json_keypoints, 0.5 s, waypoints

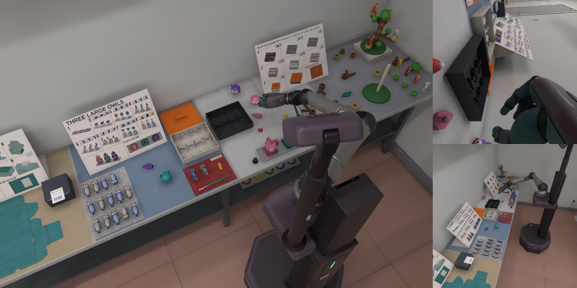R 668 -137 115, 76 20 -62, -4 96 26, 10, tips 15 30 124, 15 65 126, 6 44 74, -10 40 66, -21 39 60. Base. Camera -402 560 1526, 54 -21 -81, -43 -90 -5
{"arm": {"points": [576.2, -160.9, 188.9, 668.1, -151.2, 111.0, 666.9, -122.8, 118.7], "thumb": [15.1, 29.5, 124.4], "index": [15.2, 64.5, 125.6], "middle": [6.5, 43.6, 74.1], "ring": [-9.7, 40.2, 65.8], "little": [-21.0, 38.6, 59.5]}, "base": [0.0, 0.0, 0.000]}

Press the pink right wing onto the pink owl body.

{"arm": {"points": [599.5, -175.1, 160.2, 674.6, -149.7, 68.9, 660.5, -124.1, 69.1], "thumb": [15.9, 29.2, 124.5], "index": [15.8, 64.5, 125.6], "middle": [6.3, 42.9, 73.7], "ring": [-9.7, 40.3, 66.0], "little": [-21.0, 39.2, 59.2]}, "base": [0.0, -0.5, 0.000]}
